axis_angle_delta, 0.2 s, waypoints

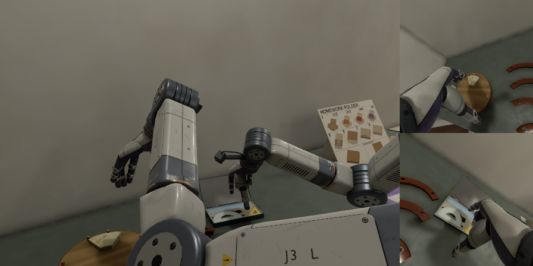R 553 -304 854, -4 4 -100, 72 -70 -6, 72, tips 15 -12 123, 15 106 123, 6 43 74, -10 40 66, -21 39 60. L 649 6 1017, 0 0 -100, -100 0 0, 96, tips 15 12 123, 21 -106 124, 4 -106 125, -13 -107 122, -28 -104 102. Base. Camera 232 476 1296, 48 -84 -26, -87 -49 -4

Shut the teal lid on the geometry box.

right position: 2.3 -2.5 3.6; rotation: -0.83 -0.56 0.06 0.8; gripper: 7.2; thumb: 0.0 0.0 0.0; index: 0.0 0.1 0.0; middle: 0.0 0.0 0.0; little: 0.0 0.0 0.0
left position: 0.0 0.0 0.0
base: 0.0 0.0 0.0
